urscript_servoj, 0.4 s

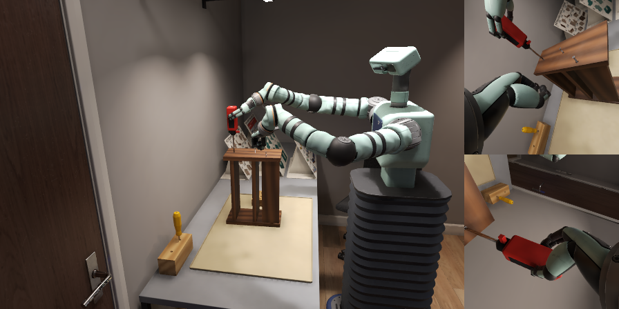R joints 93 24 -53 58 68 -57 -23, 691 25 522, 83 -20 -52, 24 97 1, 36, tips 5 15 103, 16 62 105, 3 64 105. L joints 71 61 -47 91 108 -79 26, 555 199 409, 4 -3 -100, -77 64 -5, 0, tips 29 -54 86, 17 -35 53, 5 -33 53. Torso joints 371. Base. Camera 370 1484 821, 21 -93 -31, -98 -21 -4
servoj([1.6188, 0.4139, -0.9316, 1.0129, 1.1823, -0.9928, -0.4072]) # right
rq_move(143) # right
set_thumb([0.005, 0.015, 0.103]) # right
set_index([0.016, 0.062, 0.105]) # right
set_middle([0.003, 0.064, 0.105]) # right
servoj([1.2334, 1.0655, -0.8170, 1.5826, 1.8807, -1.3803, 0.4495]) # left
rq_move(255) # left
set_thumb([0.029, -0.054, 0.086]) # left
set_index([0.017, -0.035, 0.053]) # left
set_middle([0.005, -0.033, 0.053]) # left
set_torso([0.371])
set_base([0.000, 0.000, 0.0000])

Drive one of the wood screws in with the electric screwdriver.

servoj([1.6181, 0.3984, -0.9446, 0.9799, 1.1762, -1.0001, -0.4083]) # right
rq_move(189) # right
set_thumb([0.020, 0.067, 0.072]) # right
set_index([0.017, 0.022, 0.085]) # right
set_middle([0.004, 0.043, 0.098]) # right
servoj([1.2370, 1.0584, -0.8188, 1.5708, 1.8813, -1.3826, 0.4451]) # left
set_index([0.017, -0.035, 0.054]) # left
set_middle([0.005, -0.034, 0.053]) # left
set_base([0.000, 0.000, -0.0001])
